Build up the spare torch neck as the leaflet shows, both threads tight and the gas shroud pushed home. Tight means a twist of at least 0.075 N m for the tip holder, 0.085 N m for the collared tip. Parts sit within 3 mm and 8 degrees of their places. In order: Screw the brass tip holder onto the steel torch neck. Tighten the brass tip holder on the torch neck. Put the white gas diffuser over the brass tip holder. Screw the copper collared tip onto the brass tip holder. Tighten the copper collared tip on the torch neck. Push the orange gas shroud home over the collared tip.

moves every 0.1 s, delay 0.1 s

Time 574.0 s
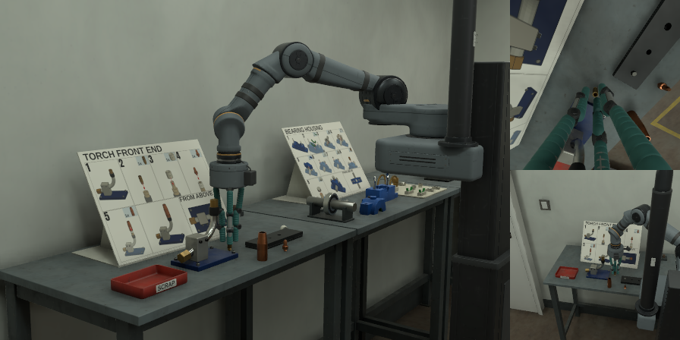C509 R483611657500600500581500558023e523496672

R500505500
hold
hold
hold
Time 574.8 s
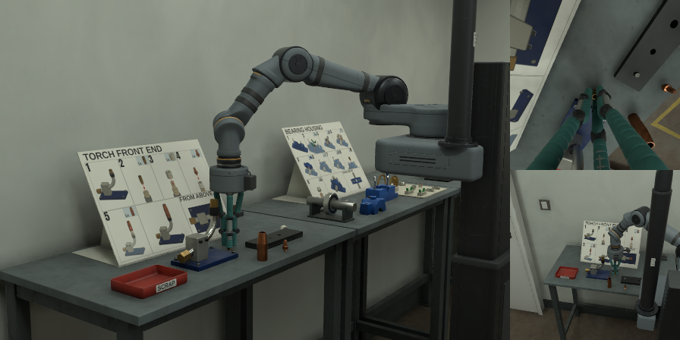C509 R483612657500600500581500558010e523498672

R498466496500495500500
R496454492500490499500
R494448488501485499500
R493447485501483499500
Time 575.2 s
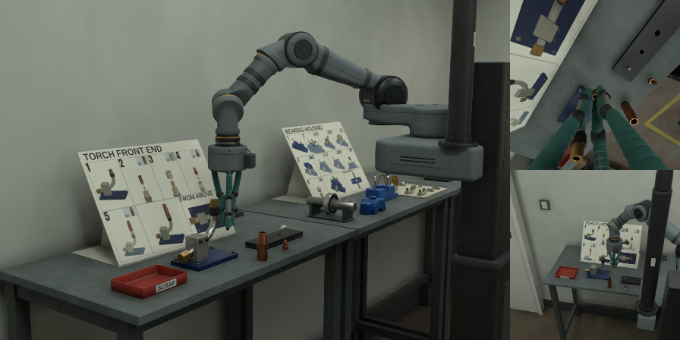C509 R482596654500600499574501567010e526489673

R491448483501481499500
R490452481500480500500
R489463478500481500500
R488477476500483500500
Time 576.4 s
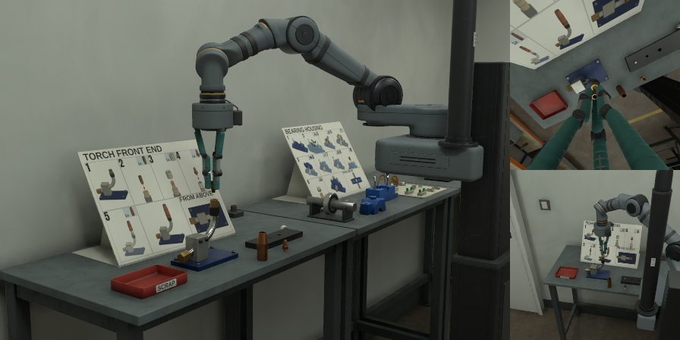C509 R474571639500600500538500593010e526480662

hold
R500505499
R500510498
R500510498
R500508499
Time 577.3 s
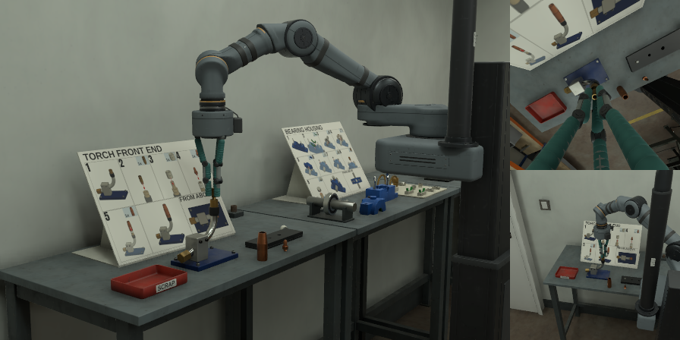C509 R475576639500600500540500592010e525482662

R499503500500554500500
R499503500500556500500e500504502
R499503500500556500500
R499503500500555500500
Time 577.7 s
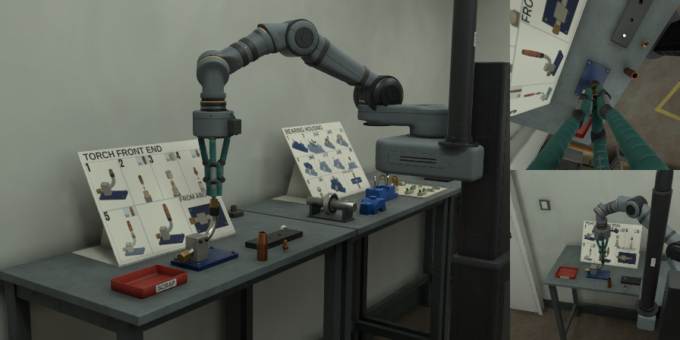C509 R475576639500600500591500541010e525483662

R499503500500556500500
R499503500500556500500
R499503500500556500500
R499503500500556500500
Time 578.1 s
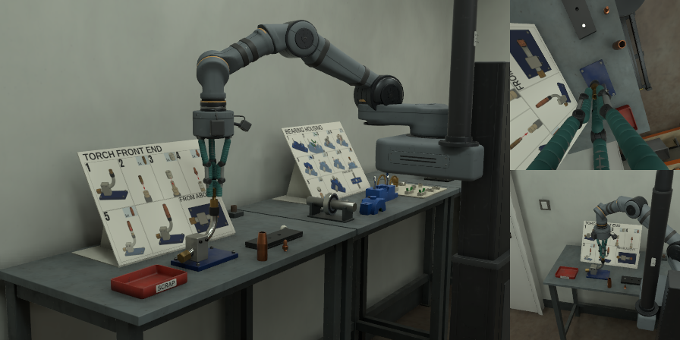C509 R475576639500600500592500460010e525483662

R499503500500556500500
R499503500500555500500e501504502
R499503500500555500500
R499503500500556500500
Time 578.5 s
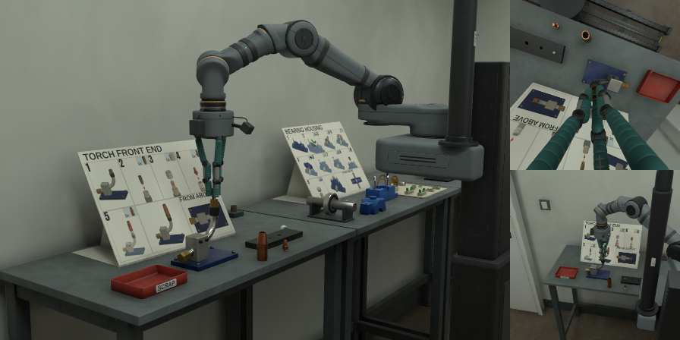C509 R475576639500600500532500405010e525483662

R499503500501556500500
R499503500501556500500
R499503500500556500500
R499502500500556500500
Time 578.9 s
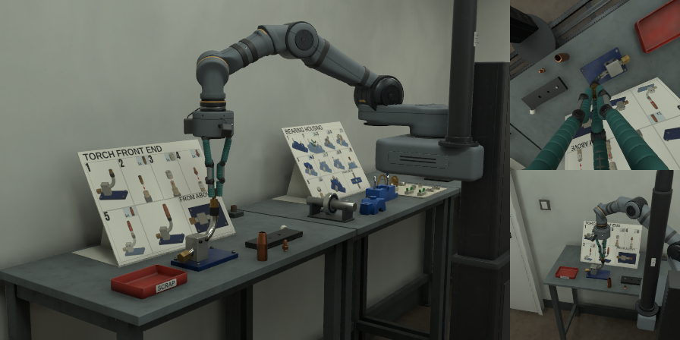C509 R475576639500600500451500413010e525484662

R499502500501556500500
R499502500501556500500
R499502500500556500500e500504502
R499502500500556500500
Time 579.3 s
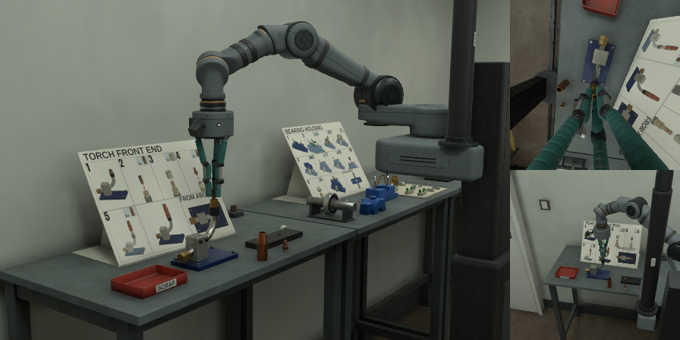C509 R475576639500600500402500478010e525484662

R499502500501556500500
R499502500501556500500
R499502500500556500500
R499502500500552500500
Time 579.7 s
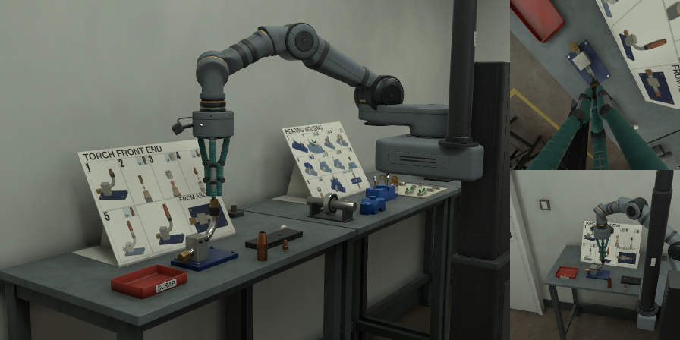C509 R475576639500600500419500558010e525484663

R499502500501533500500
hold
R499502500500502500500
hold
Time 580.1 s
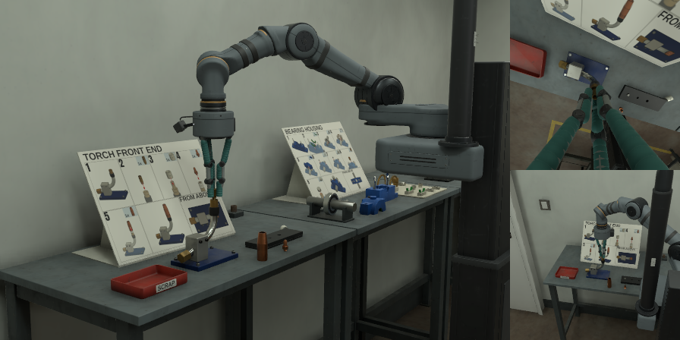C509 R475576639500600500456500590010e525484663

hold
R499502500500500500510
R499502500500500500508
hold
hold
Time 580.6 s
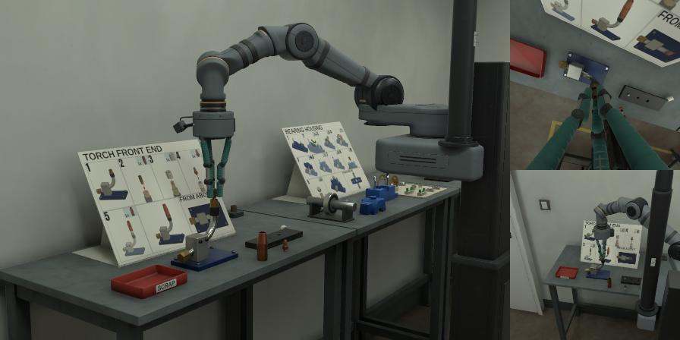C509 R474576639500600500456500590015e525485663

R500499500500496500500
R500500500500477500500
R500500500500456500500
R500500500500447500500e499503500
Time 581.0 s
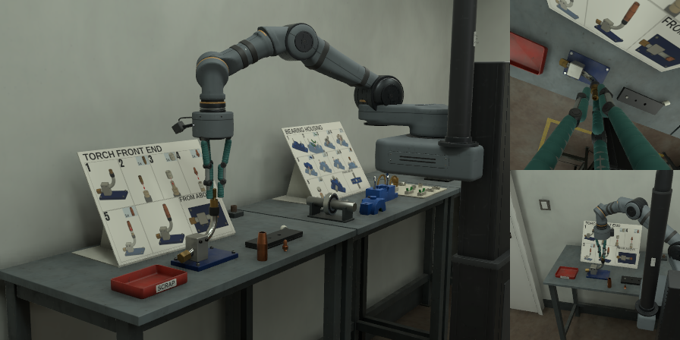C509 R474576639500600500444500583019e525485663

R500500500500445500500
R501500500500445500500
R500500500500445500500
R500500500500445500500
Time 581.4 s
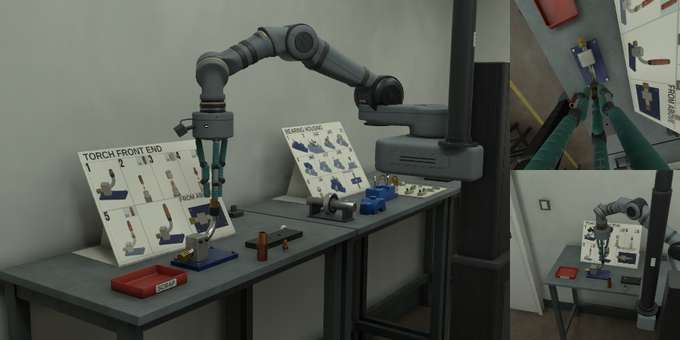C509 R474576639500600500401500515019e525485662

R500500500500445500500
R500500500500445500500
R500500500500444500500
R500501500500445499500
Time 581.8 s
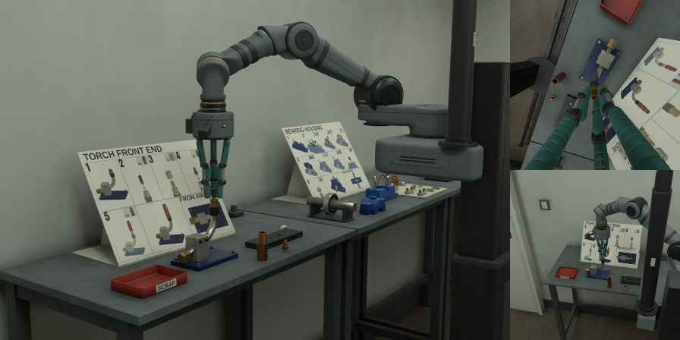C509 R474576639500600500423500437019e525484662

R500501500500445499500
R500500500500445500500
R500500500500444500500
R500500500500445500500
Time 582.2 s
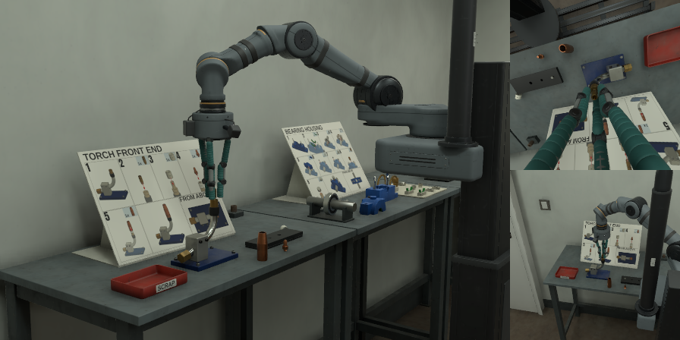C509 R474577639500600500496500400019e525483662

R500500500500445500500
R500500500500445500500
R500500500500445499500e500503501
R500500500500445499500
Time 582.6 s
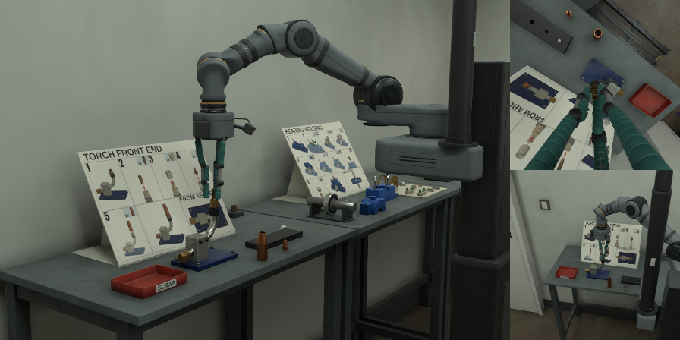C509 R474577639499600500571500430019e525483662

R500500500500445500500
R500500500500445500500
R500500499500445500500
R500500500500445500500
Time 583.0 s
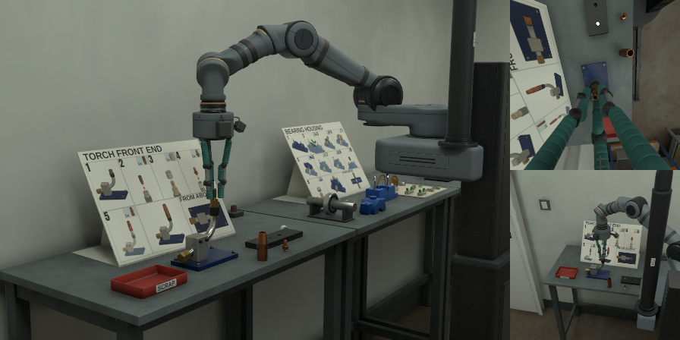C509 R474577639500600500600500506019e525483662

R500500500500445500500
R500500500500445500500
R500500500500449500500
R500500500500468500500
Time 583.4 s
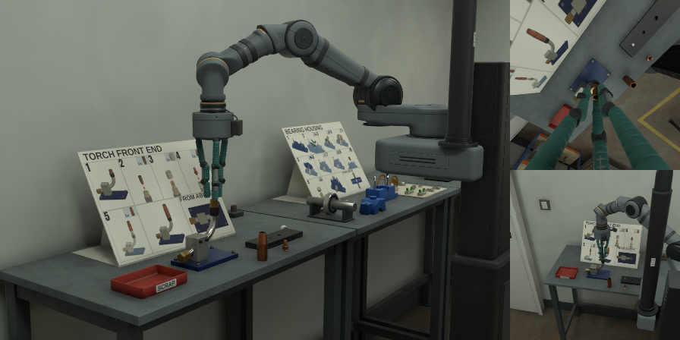C509 R474577638500600500563500578019e525483662

R500500500500488500500
hold
R500500500500500500481
hold
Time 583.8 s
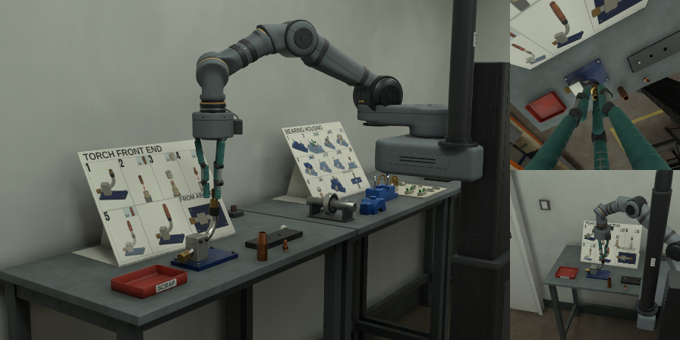C509 R474577638500600499537500593019e525483662

hold
R500500500
hold
hold
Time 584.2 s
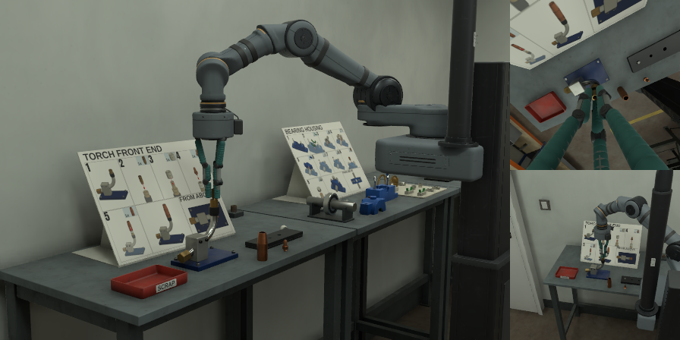C509 R474577639500600500538500593011e525483662

R500500500500504500500
R500500500500524500500
R500500500500544500500
R500500500500553500500e499504501
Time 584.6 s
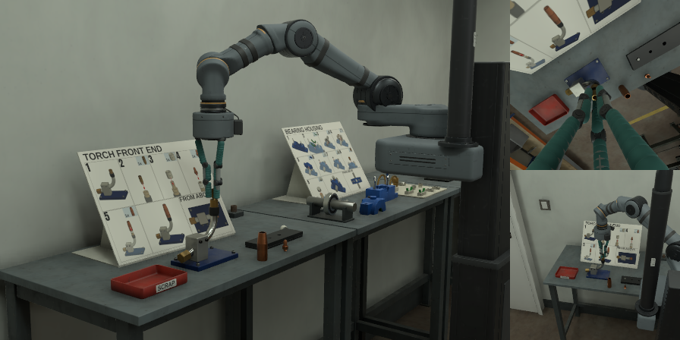C509 R475577639500600500551500586010e525482662

R500500500500555500500
R500500500500555500500
R500500500500555500500
R500500500500555500500
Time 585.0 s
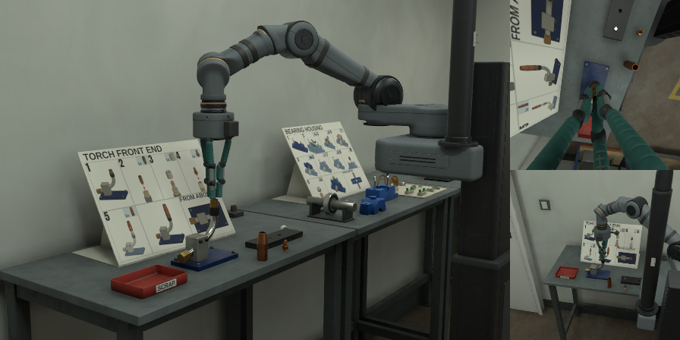C509 R475577639500600500598500521010e525483662

R500500500500555500500
R500500500500555500500
R500500500500555500500
R500500500500555500500
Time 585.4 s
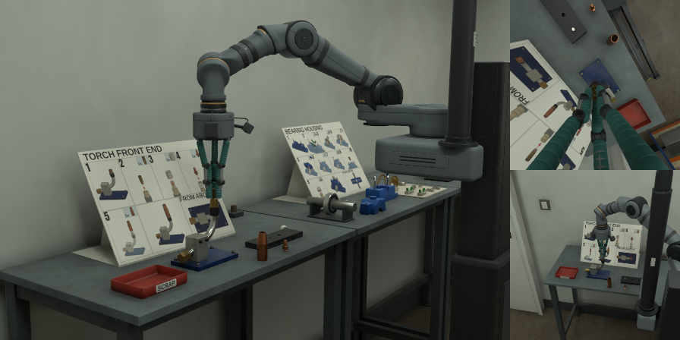C509 R475577639500600500581500441010e525483662

R500500500500555500500e500503501
R500500500500556500500
R500500500500555500500
R500500500500555500500
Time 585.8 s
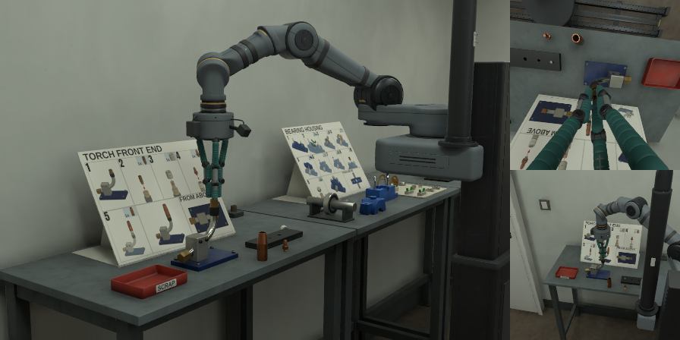C509 R475577639500600500511500401010e525484662

R500500500500555500500
R500500500500555500500
R500500500500556500500
R500500500500556500500e499504501
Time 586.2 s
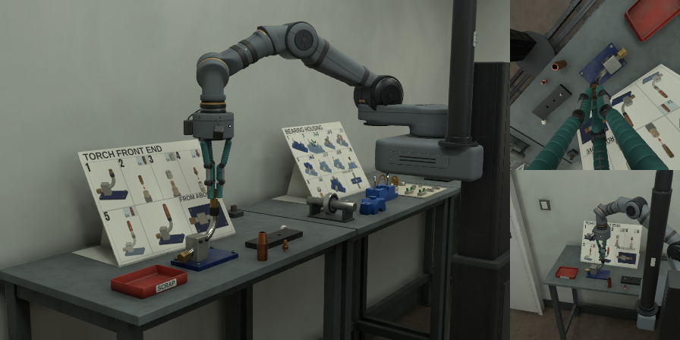C509 R475577639500600500434500425010e525484662

R500500500501555500500
R500500500500555500500
R500500500500555500500
R500500500501555500500
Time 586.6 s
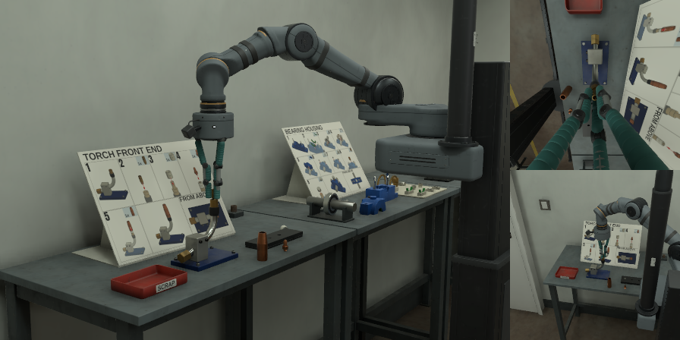C509 R475577639500600500400500500010e525485663

R500500500501555500500
R500500500500555500500
R500500500500551500500
R500500500501532500500
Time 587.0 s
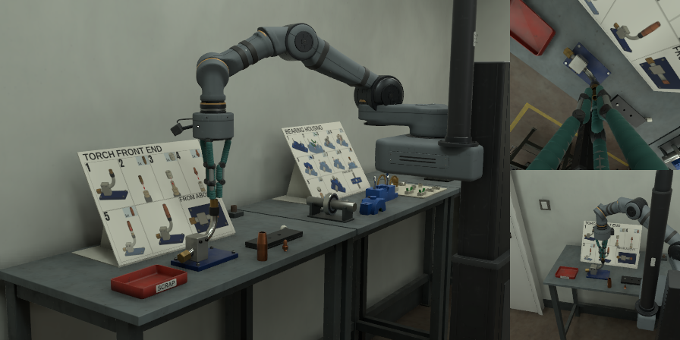C509 R475577639500600500433500574010e525485663

R500500500501512500500
hold
R500500500500500500500
hold
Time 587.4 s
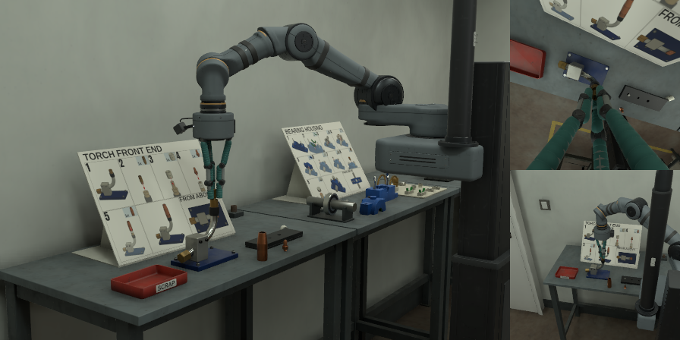C509 R475577639500600500457500590010e525485662

hold
R500500500500500500510
R500500500500500500508
hold
hold
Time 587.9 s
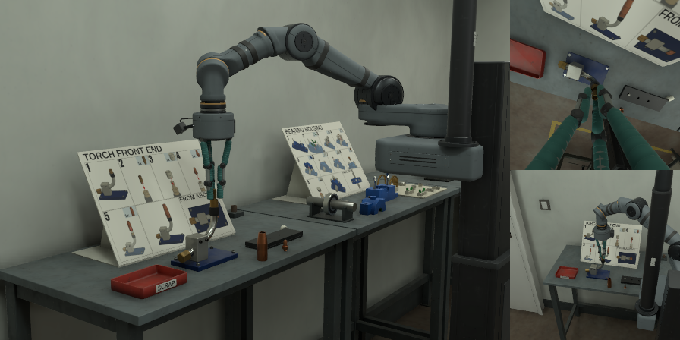C509 R475577639500600500457500590018e525485663

R500500500500496500500
R500500500500477500500
R500500500500456500500e499503500
R500500500500446500500
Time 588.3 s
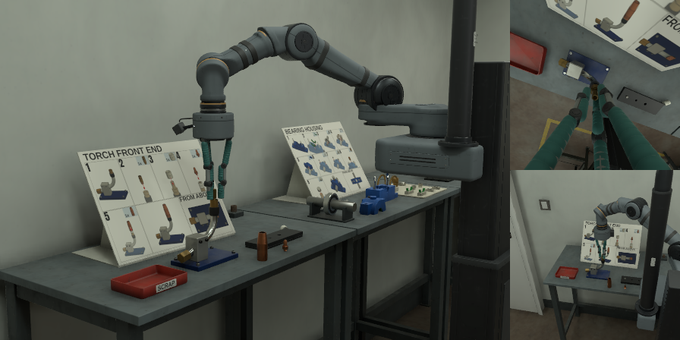C509 R475577639500600500444500583018e525485662

R500500500500445500500
R500500500500444500500
R500500500500445500500
R500500500500445500500
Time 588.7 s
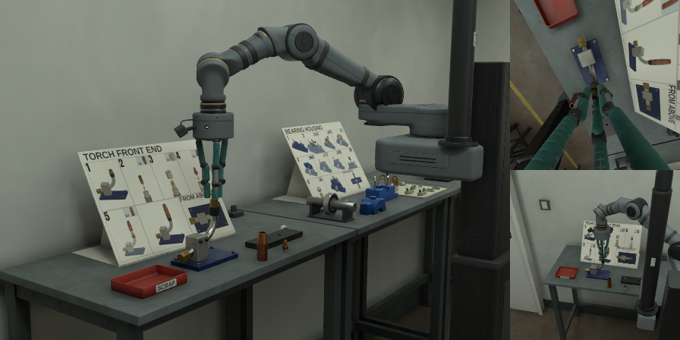C509 R475577639500600500401500515018e525485662

R500499500500445500500
R500500500500445499500
R500500500500445499500
R500500500500446500500
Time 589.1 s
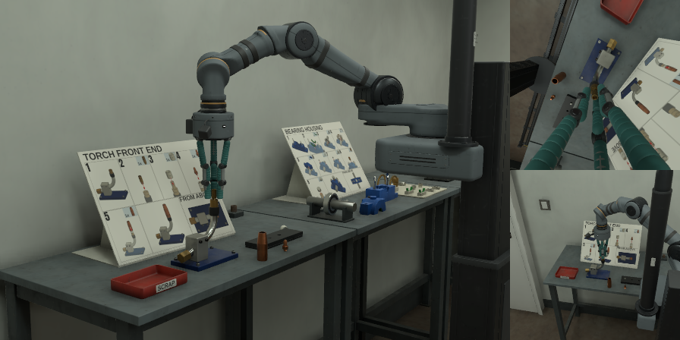C509 R474577639500600500423500436018e525484662

R500500500500445500500
R500500500500444500500
R499500500500444500500
R500500499500444499500e501503501
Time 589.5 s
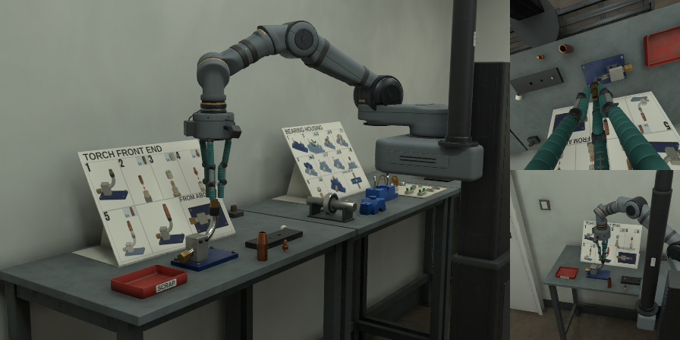C509 R474577639500600500495500400018e525483662

R500500499500445499500
R500500500500445500500
R500500501500445500500
R500500501500445500500
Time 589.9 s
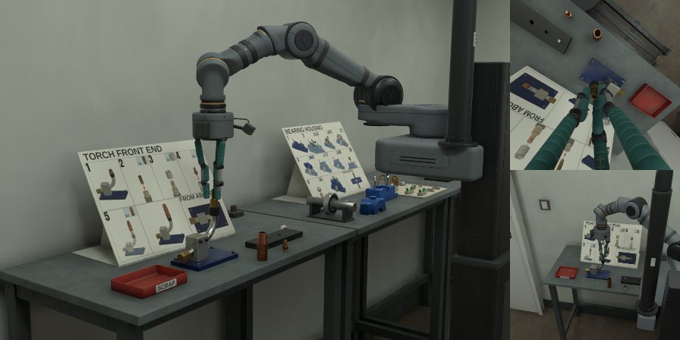C509 R474577638500600500571500430018e525484662

R500500500500445500500
R500500499500445500500
R500499499500445499500
R500499500500444499500
